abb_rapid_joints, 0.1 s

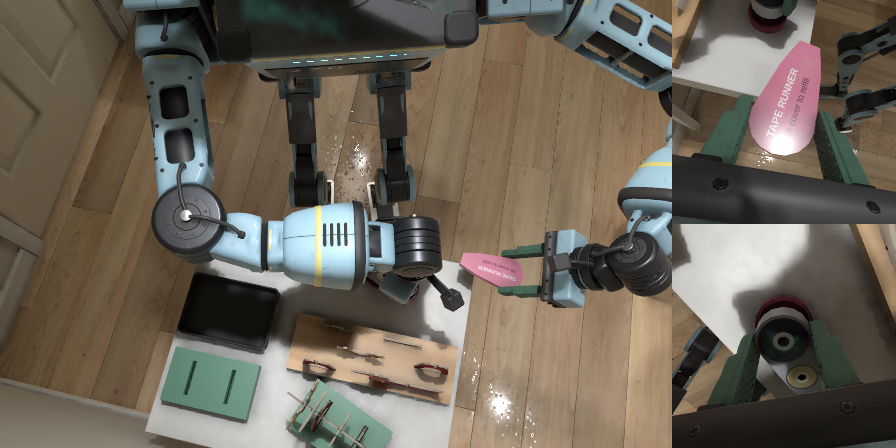R joints 113 1 -95 88 -96 85 -147, 443 77 822, 0 0 -100, 81 -59 0, 44. L joints 85 65 -63 103 -61 75 -75, 447 246 861, -17 -68 -71, -97 25 0, 52. Torso joints 372. Base. Camera 681 -19 1819, -33 -2 -94, 6 100 -4
T_ROB_R: MoveAbsJ [113.2,0.8,-95.1,87.9,-96.0,84.7,-146.5], vmax, fine, tool0;
T_ROB_R: g_MoveTo 44.2;
T_ROB_L: MoveAbsJ [85.3,64.6,-62.7,103.2,-61.4,74.7,-75.4], vmax, fine, tool0;
T_ROB_L: g_MoveTo 52.3;
Set_torso [371.8];
Set_base [0.0,0.0,0.0];

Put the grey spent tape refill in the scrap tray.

T_ROB_R: MoveAbsJ [113.7,1.6,-94.6,88.9,-95.6,85.2,-143.9], vmax, fine, tool0;
T_ROB_R: g_MoveTo 38.1;
T_ROB_L: g_MoveTo 42.5;
